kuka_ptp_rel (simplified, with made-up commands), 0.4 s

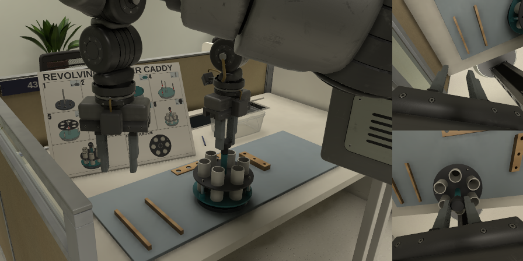R joints 112 -7 -131 106 -42 11 -160, 443 -16 914, 0 0 -100, 0 -100 0, 28. L joints 108 39 -118 121 -69 4 125, 451 270 956, 0 0 -100, -71 -71 0, 40. Torso joints 753. Base. Camera -41 581 1268, 64 -66 -39, -71 -70 3

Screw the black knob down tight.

R: PTP_REL {A1 -3.17, A2 2.40, A3 5.06, A4 -0.38, A5 -6.67, A6 -1.60, A7 37.78}
R: GRIP(22.3)
L: PTP_REL {A1 0.03, A2 0.03, A3 0.01, A4 0.12, A5 -0.01, A6 -0.04, A7 0.08}
